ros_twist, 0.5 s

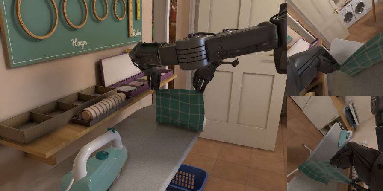R 368 119 1077, 30 -10 -95, 9 99 -8, 0, tips 12 36 105, 18 40 105, 4 42 106, -11 38 102, -23 40 92. L 567 126 1063, -10 -9 -99, -9 99 -8, 0, tips 12 -35 105, 14 -46 106, 2 -38 105, -10 -39 102, -24 -40 92. Base. Camera 89 1080 1366, 47 -83 -30, -87 -50 0

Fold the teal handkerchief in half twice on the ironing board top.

right_twist: {linear: {x: -0.005, y: 0.067, z: -0.045}, angular: {x: -0.05, y: 0.01, z: -0.02}}
right_gripper: {position: 0.000}
right_thumb: {thumb_x: 0.000, thumb_y: 0.000, thumb_z: 0.000}
right_index: {index_x: 0.000, index_y: 0.000, index_z: 0.000}
right_middle: {middle_x: 0.000, middle_y: 0.000, middle_z: 0.000}
right_ring: {ring_x: 0.000, ring_y: 0.000, ring_z: 0.000}
right_little: {little_x: 0.000, little_y: 0.000, little_z: 0.000}
left_twist: {linear: {x: -0.004, y: 0.058, z: -0.041}, angular: {x: -0.05, y: 0.00, z: 0.00}}
left_gripper: {position: 0.000}
left_thumb: {thumb_x: 0.000, thumb_y: 0.000, thumb_z: 0.000}
left_index: {index_x: 0.000, index_y: 0.000, index_z: 0.000}
left_middle: {middle_x: 0.000, middle_y: 0.000, middle_z: 0.000}
left_ring: {ring_x: 0.000, ring_y: 0.000, ring_z: 0.000}
left_little: {little_x: 0.000, little_y: 0.000, little_z: 0.000}
cmd_vel: {linear: {x: 0.000, y: 0.000}, angular: {z: 0.000}}
